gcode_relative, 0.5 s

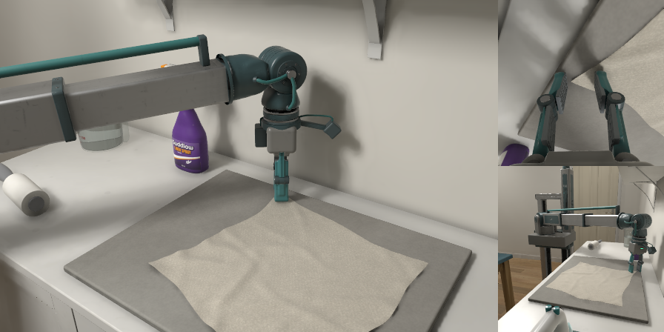R 556 750 28, 2 -3 -100, 59 -81 4, 34. Camera 996 88 473, -55 71 -45, 80 60 -3

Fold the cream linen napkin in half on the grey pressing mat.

G91 G1 X6.0 Y-7.8 Z3.7 A-0.1 B-0.1 C0.0 S18.8
